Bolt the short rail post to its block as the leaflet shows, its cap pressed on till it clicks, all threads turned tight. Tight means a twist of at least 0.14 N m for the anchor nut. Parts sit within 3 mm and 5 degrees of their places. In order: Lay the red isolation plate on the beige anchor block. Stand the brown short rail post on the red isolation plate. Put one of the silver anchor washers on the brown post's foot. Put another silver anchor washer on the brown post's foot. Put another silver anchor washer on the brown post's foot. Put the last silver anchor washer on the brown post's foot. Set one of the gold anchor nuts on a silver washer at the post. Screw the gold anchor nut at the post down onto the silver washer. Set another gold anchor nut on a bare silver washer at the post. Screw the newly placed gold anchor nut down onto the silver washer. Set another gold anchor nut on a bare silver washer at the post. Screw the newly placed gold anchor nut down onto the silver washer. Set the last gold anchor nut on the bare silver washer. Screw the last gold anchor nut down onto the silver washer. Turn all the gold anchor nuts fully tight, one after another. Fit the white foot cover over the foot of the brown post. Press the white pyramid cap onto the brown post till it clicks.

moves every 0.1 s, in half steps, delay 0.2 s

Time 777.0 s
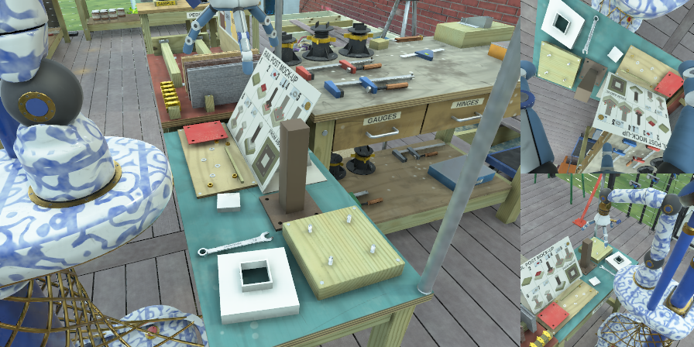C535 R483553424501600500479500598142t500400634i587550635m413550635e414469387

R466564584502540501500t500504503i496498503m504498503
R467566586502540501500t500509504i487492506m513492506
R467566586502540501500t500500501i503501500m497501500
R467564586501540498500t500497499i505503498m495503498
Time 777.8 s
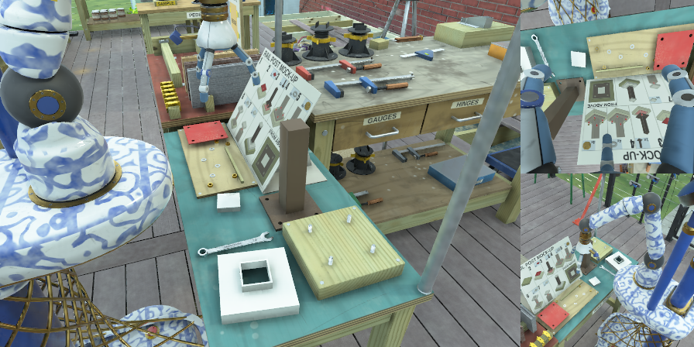C535 R470580460500600499535501594142t500410641i578545642m422545642e431474403

R469566587503540499500
R468566584501540498500
R467564586501540498500
R469564587503540499500
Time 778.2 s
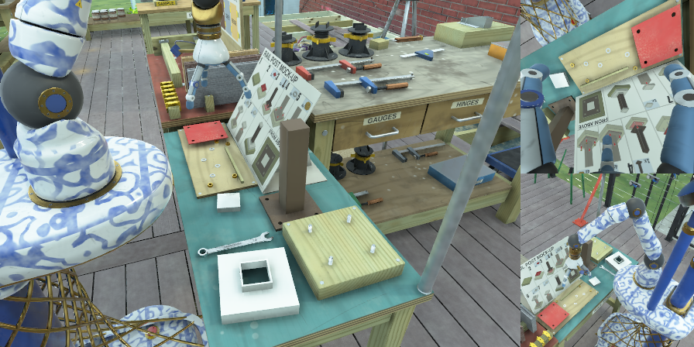C535 R463593478500600499561501579142t500408641i579545641m421546641e437482418

R469566587503540499500
R470566585502540501500
R470564585503538499500
R473562582503536499500
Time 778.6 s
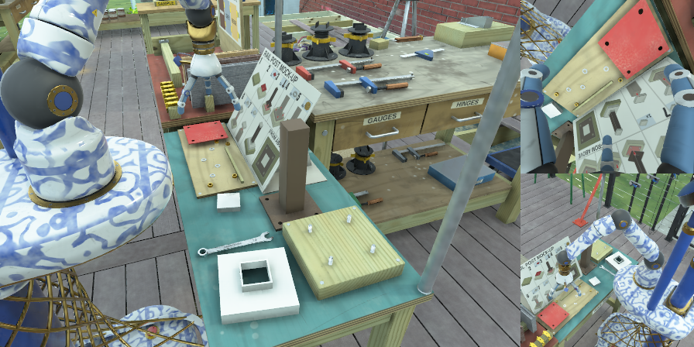C535 R456607496500600499582501558142t500408641i579545641m421546641e437494436

R478554566503530499500
R484548547503522499500
R494538523503512499500
R497528508
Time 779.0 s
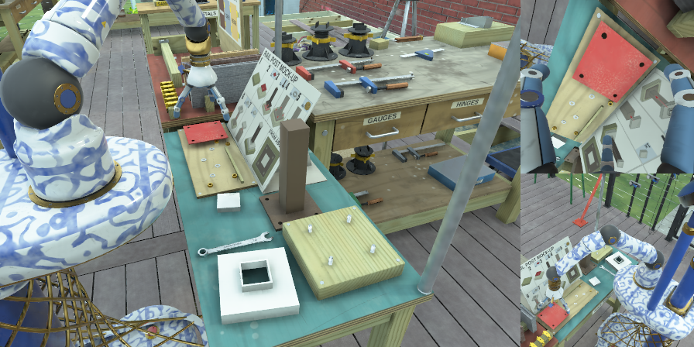C535 R450620513500600499594501535142t500408641i579545641m421546641e434508450

R502514501
hold
R503500499500500500500
R501500498
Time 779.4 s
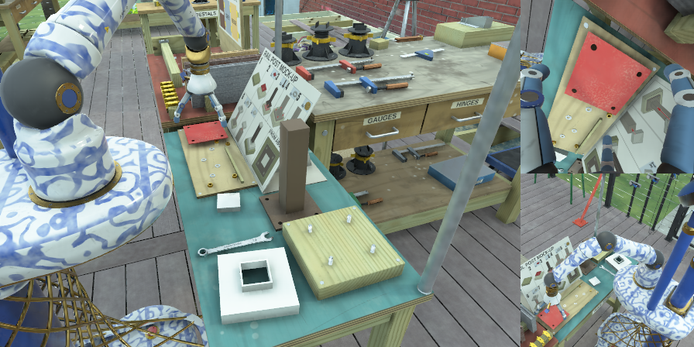C535 R449627516500600500595500530142t500408641i579545641m421546641e433514454

hold
hold
R501518503
R503536505
R503550505500498500500
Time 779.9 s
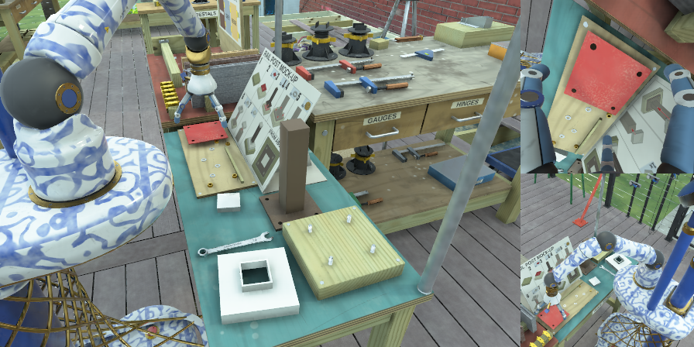C535 R449627516500600500595500530142t500408641i579545641m421546641e433514454

R503552503503498499500
R502542501
R500528500
hold
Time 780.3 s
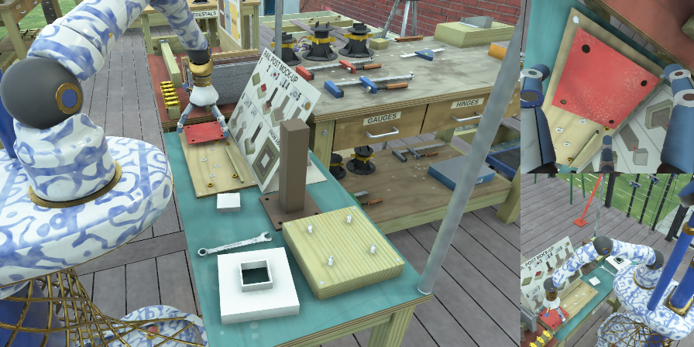C535 R449638516500600500595500531142t500408641i579545641m421546641e434520457

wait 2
R501500498
Rt500504503i498499502m502499502
Rt500509506i493496505m507496505
Rt500513505i490494505m511494505
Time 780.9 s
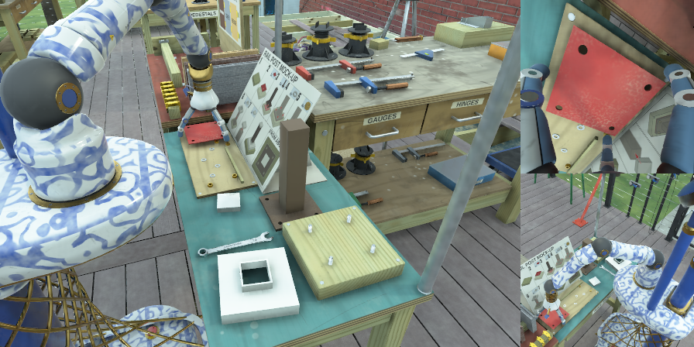C535 R449640517500600501595499531142t500408641i579545641m421546641e434523458

Rt500511503i489494504m512493504
Rt500506500i490495501m509494501
Rt500497499i497499502m503499502
Rt500501501i491495504m509496504
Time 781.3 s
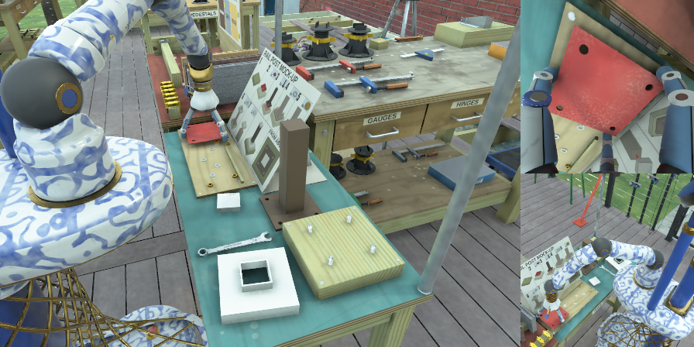C535 R450640516500600501595499531142t500419646i572541645m429541645e434523458

Rt500507503i486492506m515493506
Ri486493505m514493505
hold
Rt500507502m513495504
hold
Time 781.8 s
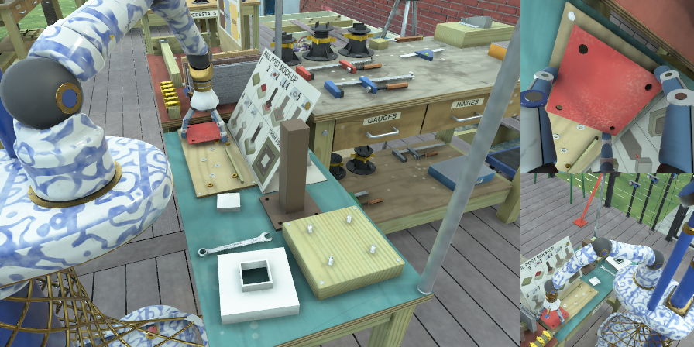C535 R450640516500600501595499531142t500419646i571539646m429540646e434522458

Ri486495504
R500498500
R500484500
R501470496
R508464471500492500500
R517468442500484500500
R525474418500478500500
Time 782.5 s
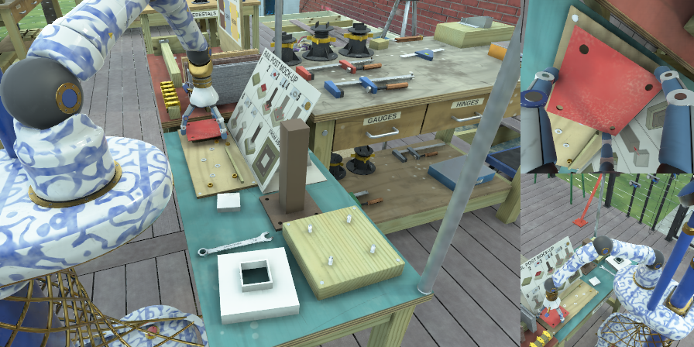C535 R450636516501600501595499531142t500419646i571539646m429540646e434520457

R528484402499476502500
R531490394497474501500
R531490394498474499500
R531490394498474499500
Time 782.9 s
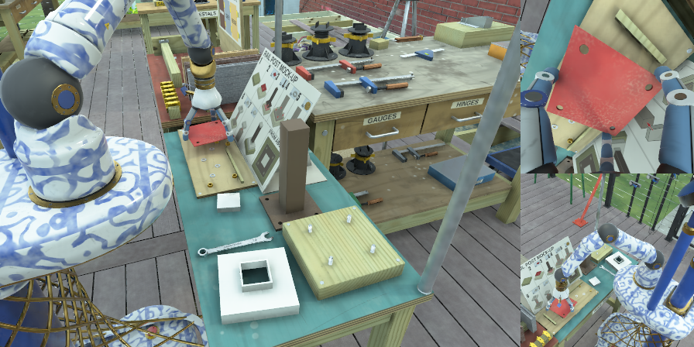C535 R455632498500600502589499546142t500419646i571539646m429540646e439508448

R531492394498474499500
R531492394497474501500
R530492396499474502500
R531492394500474500500
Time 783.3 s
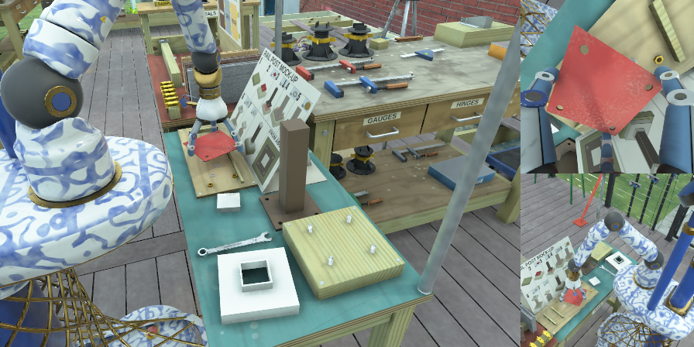C535 R461630475501600501578499563142t500420646i571539646m429540646e445499437

R531492394498474499500
R532492397498474499500
R532494397497474501500
R530494396497474501500t500507502i486496504m514496504
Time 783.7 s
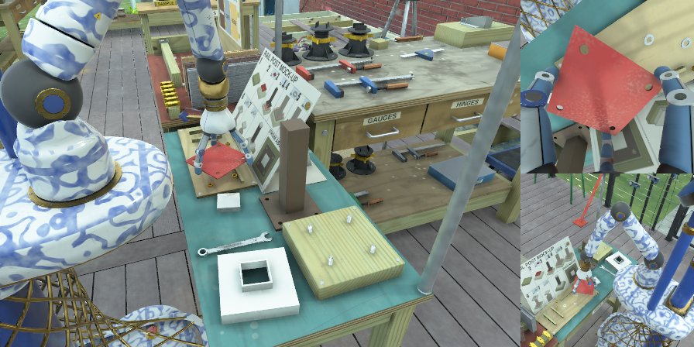C535 R468629453501600501564499577142t500420646i571539646m429540646e451493424

R530492396500474500500
R532492397500474500500
R532492397498474499500
R534492397498474499500
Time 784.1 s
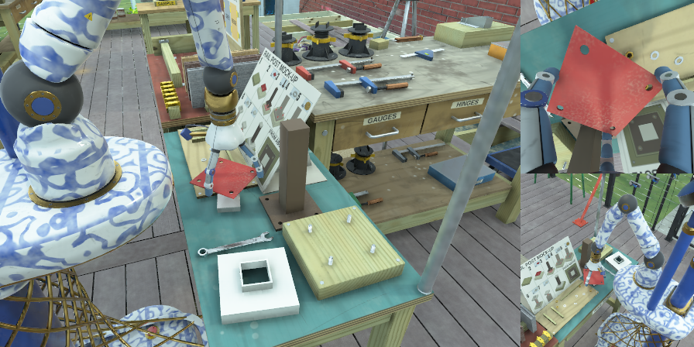C535 R474627431500600501548499588142t500420646i571540646m429540646e456489409

R536492398500474500500
R545492401500472500500
R554494406498470499500
R566494415498468499500
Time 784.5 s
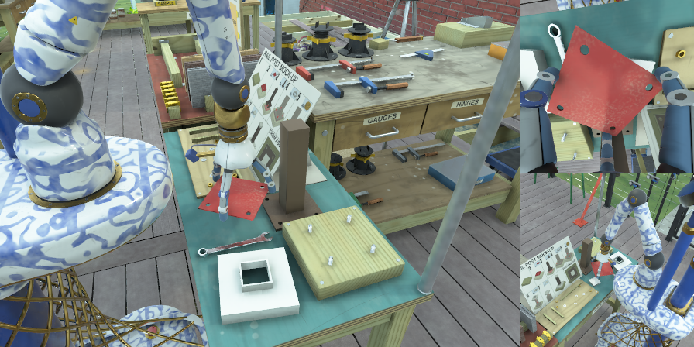C535 R482626409500600501530499595142t500420646i571540646m429540646e460487391

R575494420500468500500
R582494424501466498500
R583496428499464497500
R581498432498464499500e514538427
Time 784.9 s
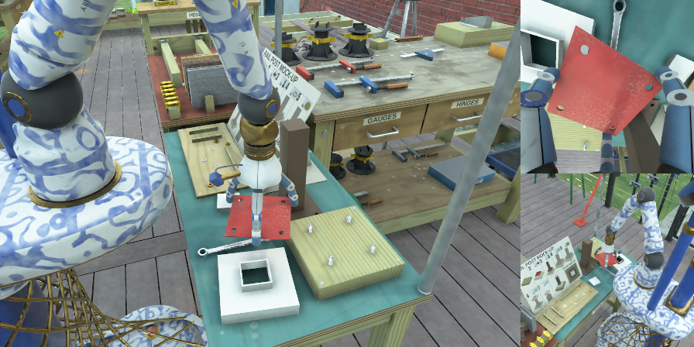C535 R496625390500600501507499600142t500420646i571540646m429540646e463490372

R579502433500466500500e516544432
R568506440500470500500e515540448
R553506454499476497500e514534465
R538506468499482497500e509524478
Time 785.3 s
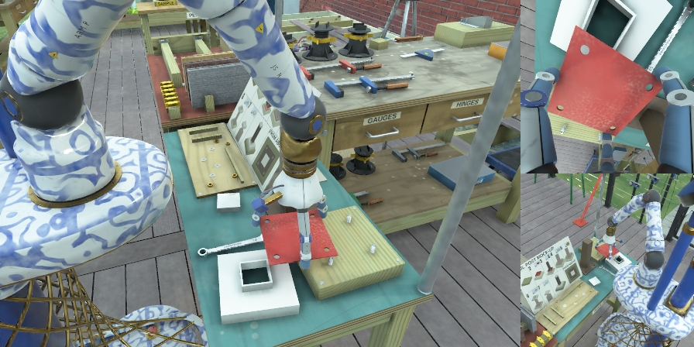C535 R513624376499600501481499598142t500420646i571540646m429540646e466498356

R526504479499488497500e506516487
R512502489e504508495
Re500502500
R500498500500500500500i486497504
